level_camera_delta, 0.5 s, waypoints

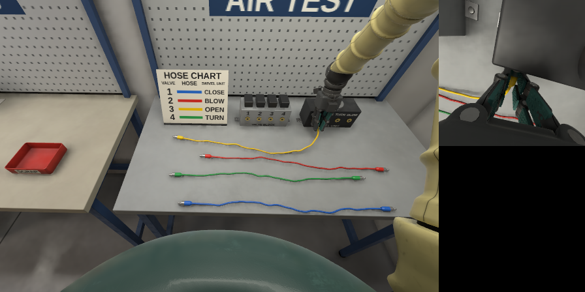R 427 612 622, 0 99 -15, 100 -1 -3, 15. Base. Camera 1523, 0 77 63, 100 0 0

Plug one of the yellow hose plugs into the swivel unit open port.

R498499504500500500493 B500500500
